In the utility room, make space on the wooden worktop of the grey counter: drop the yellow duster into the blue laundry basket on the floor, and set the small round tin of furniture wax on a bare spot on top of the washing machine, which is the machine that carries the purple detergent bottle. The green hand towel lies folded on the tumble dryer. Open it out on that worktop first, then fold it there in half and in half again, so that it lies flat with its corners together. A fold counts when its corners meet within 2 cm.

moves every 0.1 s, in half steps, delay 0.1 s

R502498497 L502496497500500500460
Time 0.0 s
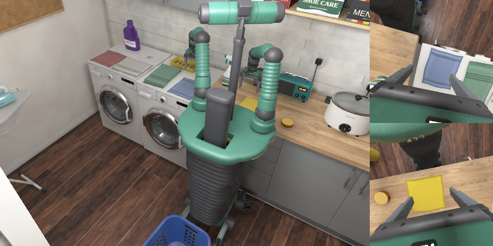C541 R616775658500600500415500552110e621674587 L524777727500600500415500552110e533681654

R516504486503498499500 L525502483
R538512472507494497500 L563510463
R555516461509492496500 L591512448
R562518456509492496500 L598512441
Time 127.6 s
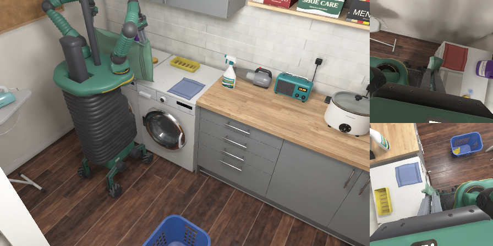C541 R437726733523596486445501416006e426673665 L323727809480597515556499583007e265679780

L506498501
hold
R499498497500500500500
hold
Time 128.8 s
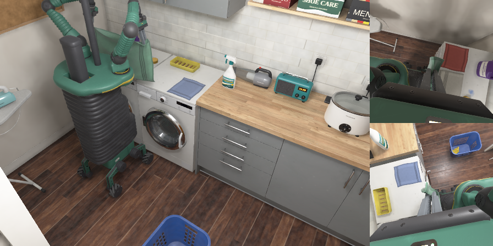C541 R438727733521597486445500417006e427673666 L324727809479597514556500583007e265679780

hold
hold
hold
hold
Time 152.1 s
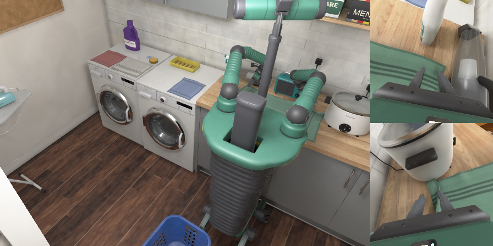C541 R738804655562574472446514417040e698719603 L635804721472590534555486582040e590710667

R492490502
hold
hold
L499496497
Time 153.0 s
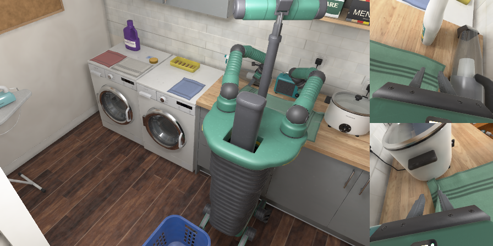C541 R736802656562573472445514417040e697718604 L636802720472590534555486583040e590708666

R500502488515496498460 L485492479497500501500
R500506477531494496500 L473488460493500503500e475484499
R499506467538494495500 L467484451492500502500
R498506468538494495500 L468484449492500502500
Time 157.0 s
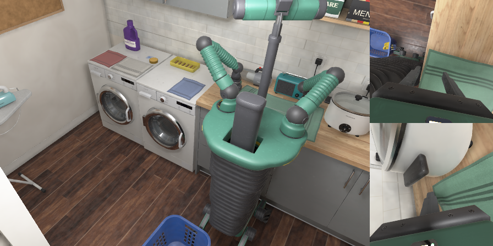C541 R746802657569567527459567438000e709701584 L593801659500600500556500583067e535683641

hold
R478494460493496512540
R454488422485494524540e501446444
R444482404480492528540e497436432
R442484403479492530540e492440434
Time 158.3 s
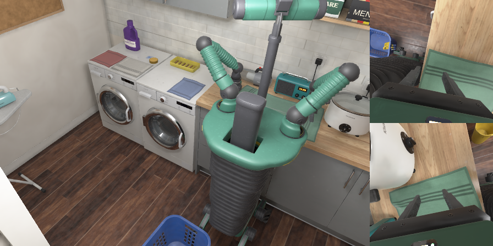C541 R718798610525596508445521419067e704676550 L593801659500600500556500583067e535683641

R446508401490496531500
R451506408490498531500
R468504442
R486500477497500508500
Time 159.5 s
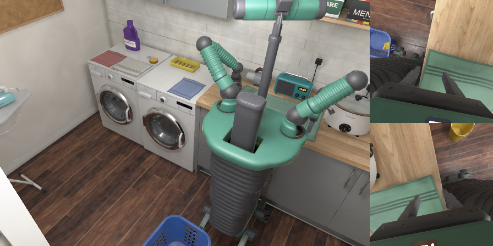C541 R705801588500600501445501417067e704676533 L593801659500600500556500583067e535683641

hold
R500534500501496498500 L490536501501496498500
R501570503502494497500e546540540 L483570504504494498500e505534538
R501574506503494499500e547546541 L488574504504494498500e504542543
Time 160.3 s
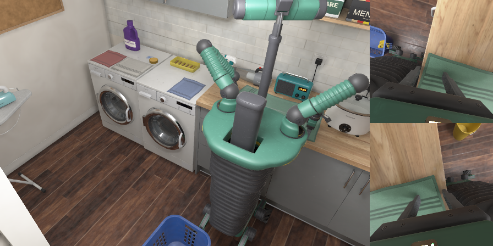C541 R706818589501600502448502415067e714686542 L590818660501600501552498585067e536693651

R505504508500500500476 L505504508500500500478
R506504509 L505504510
R506504509497500501490 L505504510499500502490
R507504511498500499490 L509502512499500502490
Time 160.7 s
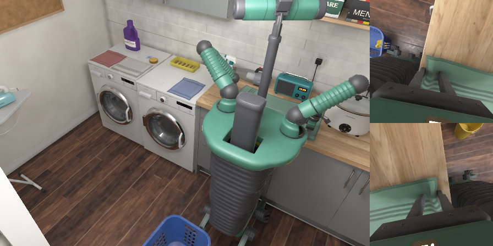C541 R707820590501600503448503415040e716688544 L591820661502600503552497585040e536695653

R507504511499500502490 L507502511497498501490
R509504512499500502490 L508504514499500502490
R507504511499500502490 L507502511499500502490
R509504512500500500491 L508502514500500500491
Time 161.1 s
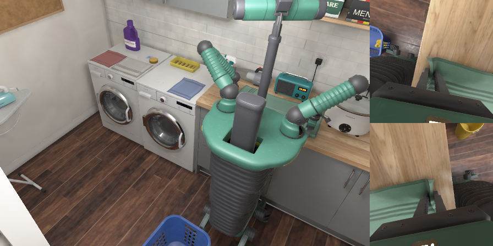C541 R708820593502600503448503415019e717689545 L592820664502600503552497585019e538696654

R507502511500500500494 L509502512500500500494
R506502509500500500494 L506502509500500500495
R504500505 L502500504
L501500503
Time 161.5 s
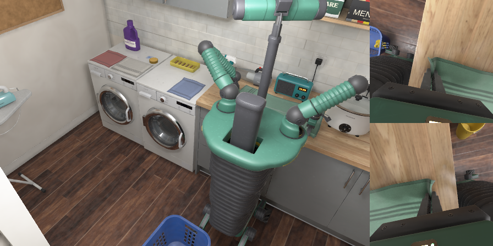C541 R710820595502600503448503415007e717690546 L594820666502600503552497585007e539696655

L501500503
hold
hold
R500468500 L500468500e493482484
R498434499498500499500 L500434500499500502500e490458463
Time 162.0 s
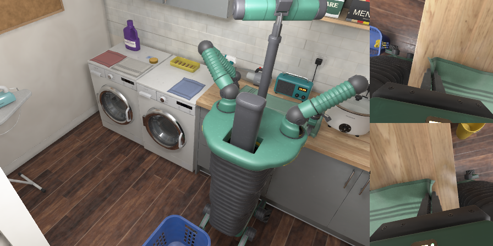C541 R710820595502600503448503415007e717690546 L594820666502600503552497585006e539696655

R498416492495502497500 L499416494501500506500e499442452
R495412481493502493500 L498410485505500508500e510438450
R495408474490502489500 L498408480506502513500e518434448
R497406470490502486500 L499408478508502517500e526438446
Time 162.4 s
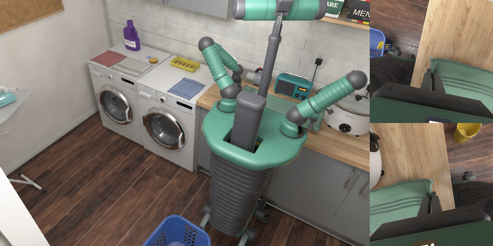C541 R710804594505600500447503415006e708679540 L594804665499600504552497585006e538685645

R497406467488502485500e414442475 L500408477509502520500e529442442
R496406465486502484500e409448479 L499406476509502520500e527448441
R494406464486502484500e407454480 L499406476507502519500e521456443
R493408465486502484500e418468473 L499406476507502519500e515466448
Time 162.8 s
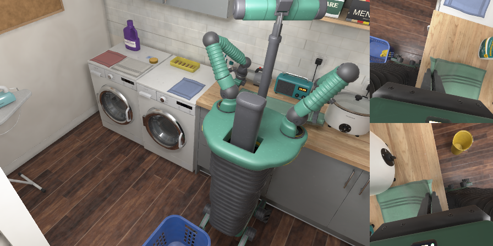C541 R710785588516598492446502416006e689666535 L594785661486598512554498584006e544672633

R493408465486502484500e450486460 L500404474509502520500e510476457
R495412466486502484500 L500410477507502519500e509482466
R498442477 L501442484504500512500
R500478488495502497500 L501478491501500506500
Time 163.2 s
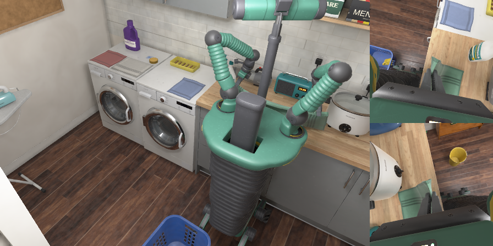C541 R708766582528595483445501416006e677662526 L594766657474595518555499583006e546667623

hold
hold
hold
hold
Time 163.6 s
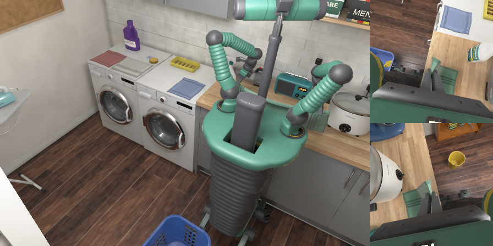C541 R709764581529594481445500417006e677662525 L595764656472594519555500583006e546666622

R496496495
L497496498
R497498498
hold
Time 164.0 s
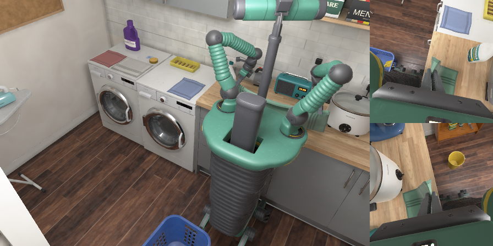C541 R708764580529594481445500417006e677662525 L594764656472594519555500583006e546666622

hold
hold
hold
hold
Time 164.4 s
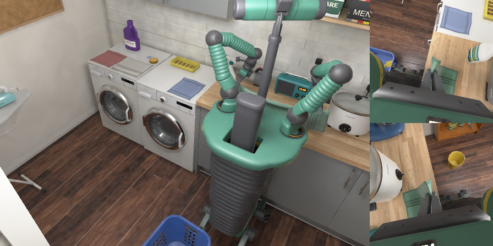C541 R708764580529594481445500417006e677662525 L594764656472594519555500583006e546666622

hold
hold
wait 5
R499516497494500501500 L497516498497500505500
R501534498490498505500 L495534497493500507500
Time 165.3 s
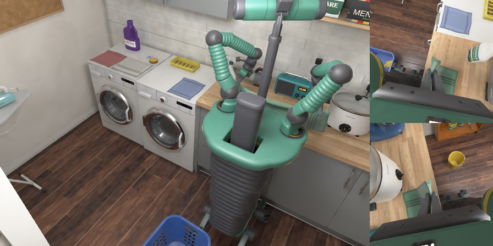C541 R708764580529594481445500417006e677662525 L594764656472594519555500583006e546666622

R502540501489498507500 L497540498490500508500
R502538504490500505500 L496538500491500506490
R503540502491500504490e531508552 L496542500490498508500
R503550502487498506500e599534538 L497552498486498510500
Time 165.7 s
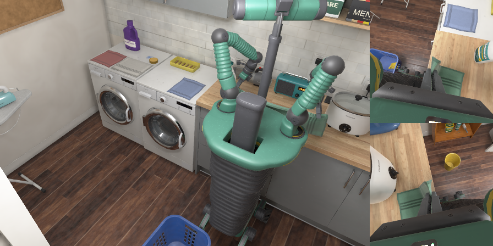C541 R709772581525593474445491417006e673659540 L594772656466593513555508583005e555665626

R508564503481496507500e620552549 L500562500485500512500
R518566516482498506500e608562562 L509562515488500511500
R527560536489498503500 L520558536493500507500
R535548554 L530548554500500504500
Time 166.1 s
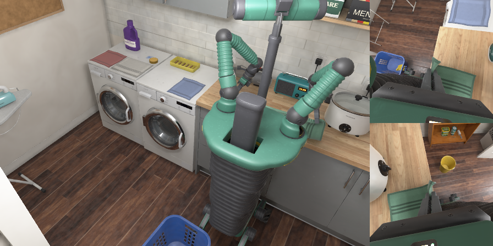C541 R711785583521591464447479418005e694669550 L594785657459591503553521582005e563673642

R540538565 L537538565504500500500
R543536567505500496500 L541536567507500497500e529552548
R541542563509500494500 L540542565509500494500e525552544
R535548557511498493500 L534548559510500495500
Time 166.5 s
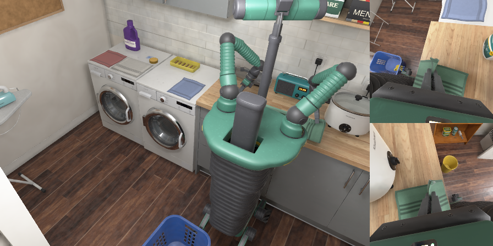C541 R719795596520590462447478418005e707682562 L602795670457590503552522583005e570685655

R531552549511498493500 L529552551510502495500
R527550540509498494500 L526550542511502493500
R522544533509500494500e519542523 L521544534510500492500
R516540527509500494500 L515540528509500494500
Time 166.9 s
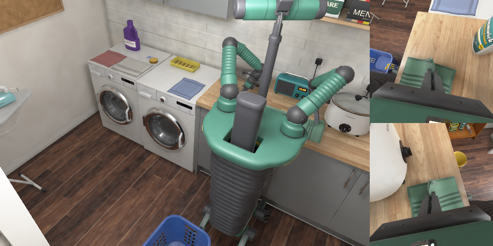C541 R726807607524591468447485417005e711692570 L609807681460591508553515583005e576695662

R514536523510500495500 L514536523508500495500
R510522514 L509522515508500495500
R504508505 L503506507
hold
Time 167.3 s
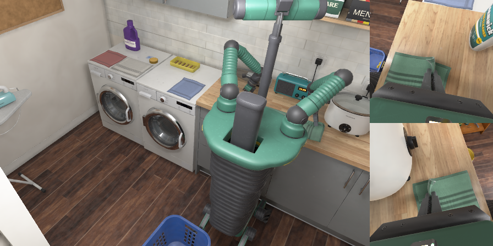C541 R729815612527592472446490416005e714698574 L612815686463592512553510584005e579700665

L497496498
hold
L498498499
R501496498501500498510 L498498499500500500510
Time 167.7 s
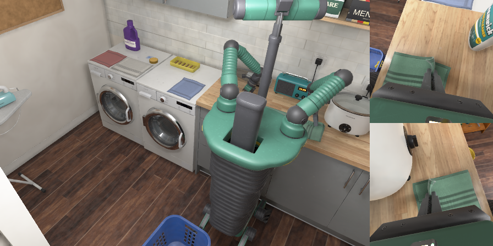C541 R729815612527592473447491416005e714698574 L612815686464592513553509584005e579700665

R502496501 L501498503
R503496507500500500519 L503496507500500500518
R505496510 L506496509
R507496511500500500516 L510496511500500500516
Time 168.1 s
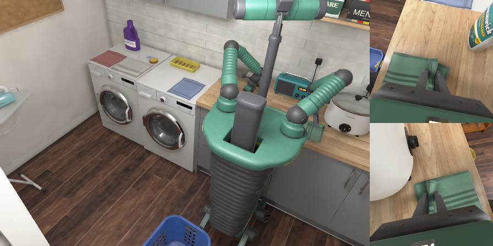C541 R730815613527592473446491416028e714698574 L613815687464592513553509584028e579700665

R506496513 L509496512e503512507
R504496512 L507494511e501512506
R497476512 L511476502e504496498
R485446512500498500532 L520446491501500498540e506476487
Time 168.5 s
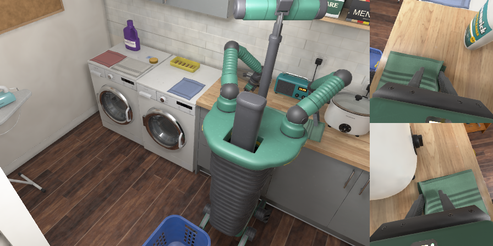C541 R731815616527592473446491416044e714699575 L615814690464592513553509584044e580702666

R478428501505500503500 L521430473502500497540e497458479
R472432480512502507500 L511432455503500492540e484452473
R470438465516502512500 L505438442500500488538
R469440455518500516500 L502440436498500487500
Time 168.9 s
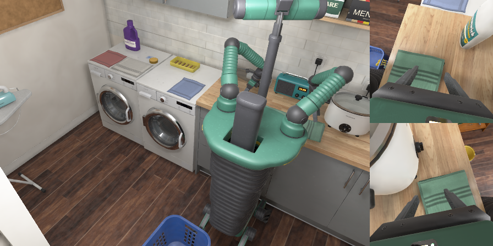C541 R728802616525594476447493416076e711690569 L618803685467593514554507584085e578693661

R470442453518500516500e481446406 L502442433500498486500
R471444452518502516500 L502444433500498486500
R477458465513502513500 L500458451499500490500
R489480484 L499480476
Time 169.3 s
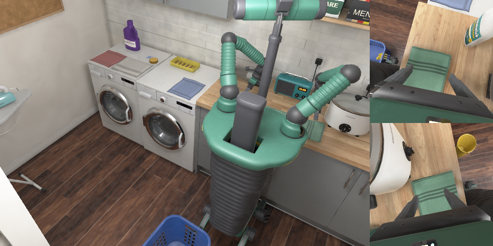C541 R721790607515598490447499415076e705678550 L619790672476596514553501585110e571681651

R497494498
L501500503
R499498502500500500500
hold
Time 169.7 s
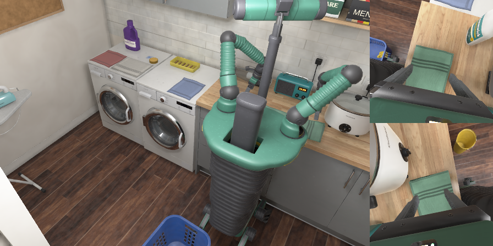C541 R720788605512599492446500416076e704676546 L619788669478597514554500584110e570678649

hold
L498496496
hold
hold
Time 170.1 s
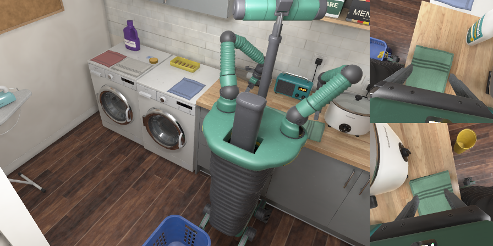C541 R720788605512599492447500416076e704676546 L619788669478597514554500584110e570678649

R502506497502516501500
R504512493503532502500
R507516493505538503500
R507516493505538503500
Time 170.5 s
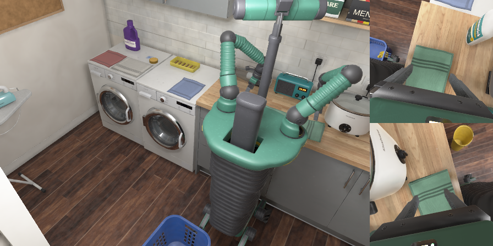C541 R721790604510599492437500422076e704676547 L619788669478597514554500584110e570678649

R507514493503538502500
R507514493503538502500
R506514494502538504500e513512501
R506516494502538504500e516514501
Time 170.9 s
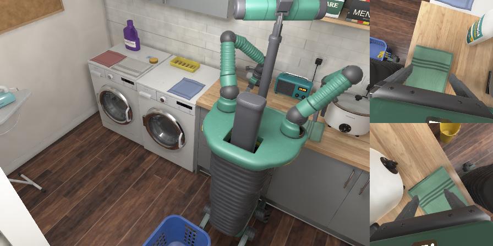C541 R723794603506600492418501443076e706677548 L619788669478597514554500584110e570678649

R507516493503538502500e512510500
R506516494503538502500
R506514494503538502500
R506514494503538502500
